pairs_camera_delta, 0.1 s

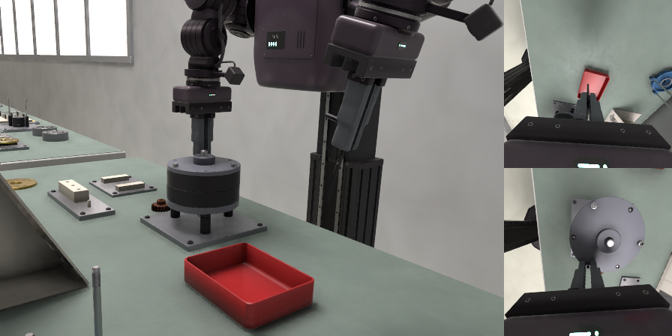R -96 -35 856, -4 97 22, -65 14 -75, 9. L 104 -34 487, -23 90 38, -66 14 -74, 5. Base. Camera 293, 4 -97 -22

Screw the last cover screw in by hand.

R: position x=+0 y=+0 z=+0 rotation rx=-1.4 ry=+26.7 rz=+6.4 grip=-2 | L: position x=+0 y=+0 z=+0 grip=-5 | base forward=+0 left=+0 turn_left=+0.0
